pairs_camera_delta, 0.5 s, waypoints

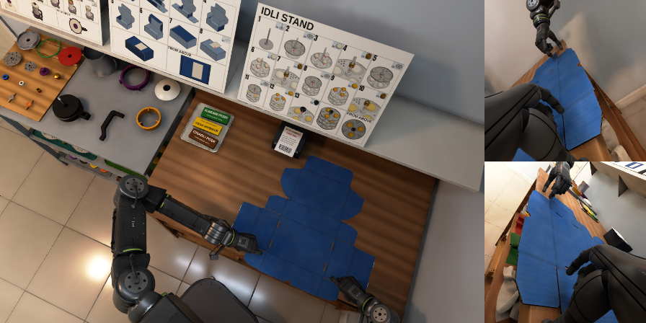R 340 443 1222, -11 23 97, -62 -78 11, 43, tips 13 0 102, 13 74 100, 5 37 62, -8 34 56, -18 33 50. L 28 326 1269, 16 40 90, -96 -15 24, 43, tips 13 0 102, 13 -74 100, 5 -37 62, -9 -34 55, -18 -33 50. Base. Camera 2122, 0 -36 -93

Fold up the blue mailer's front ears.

R: position x=-10 y=+5 z=+22 rotation rx=+0.3 ry=+0.1 rz=+0.0 grip=-17 thumb thumb_x=+0 thumb_y=+14 thumb_z=-12 index index_x=+0 index_y=-10 index_z=-9 middle middle_x=+0 middle_y=-1 middle_z=+1 ring ring_x=+0 ring_y=+0 ring_z=+0 little little_x=+0 little_y=+0 little_z=+0 | L: position x=+10 y=+13 z=+18 rotation rx=+0.1 ry=+0.1 rz=-0.1 grip=-17 thumb thumb_x=+0 thumb_y=-14 thumb_z=-12 index index_x=+0 index_y=+10 index_z=-9 middle middle_x=+0 middle_y=+0 middle_z=+0 ring ring_x=+0 ring_y=+0 ring_z=+0 little little_x=+1 little_y=+0 little_z=-1 | base forward=+0 left=+0 turn_left=+0.0
